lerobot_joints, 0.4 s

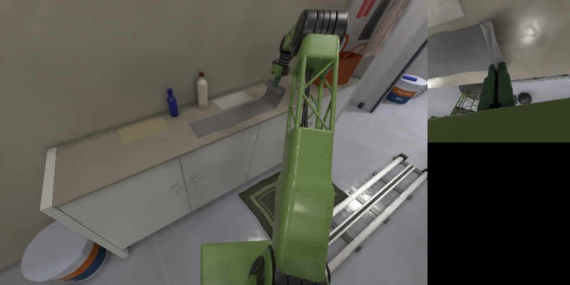R joints 16 51 64 5 70 -46, 1011 -247 107, -6 11 -99, 46 -88 -13, 3. Torso joints 569. Base. Camera 21 190 647, 70 -4 -72, -5 -100 0
{"j1.pos": 15.8, "j2.pos": 51.3, "j3.pos": 63.8, "j4.pos": 5.3, "j5.pos": 70.2, "j6.pos": -45.6, "grip.pos": 2, "t1.pos": 569.2, "forward.pos": 0.0, "left.pos": 0.0, "turn_left.pos": 0.0}

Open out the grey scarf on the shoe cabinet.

{"j1.pos": 18.5, "j2.pos": 58.5, "j3.pos": 57.2, "j4.pos": 6.9, "j5.pos": 71.1, "j6.pos": -48.5, "grip.pos": 0, "t1.pos": 569.2, "forward.pos": -0.1, "left.pos": 0.0, "turn_left.pos": 0.0}
